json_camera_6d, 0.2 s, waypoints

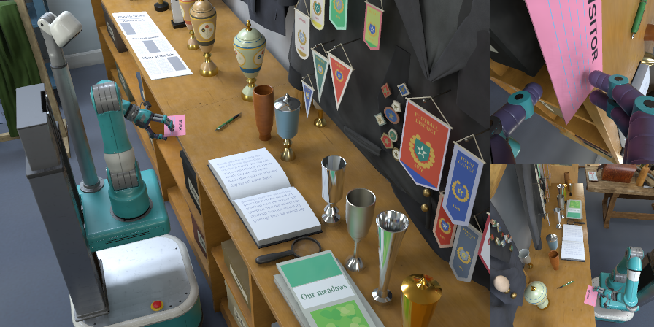R -274 -113 2206, 85 45 27, 52 -63 -58, 39, tips 0 -32 122, 10 20 123, -10 21 124. Camera 2079, -5 -77 -63
{"arm": {"position": [-0.274, -0.113, 2.206], "rotation": [0.092, -0.636, 0.766, 0.518, -0.627, -0.582], "gripper": 0.039, "thumb": [0.000, -0.032, 0.122], "index": [0.010, 0.020, 0.123], "middle": [-0.010, 0.021, 0.124]}}

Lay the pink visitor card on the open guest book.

{"arm": {"position": [-0.274, -0.113, 2.206], "rotation": [0.093, -0.633, 0.769, 0.517, -0.629, -0.581], "gripper": 0.016, "thumb": [0.000, -0.018, 0.122], "index": [0.010, 0.013, 0.123], "middle": [-0.010, 0.013, 0.124]}}
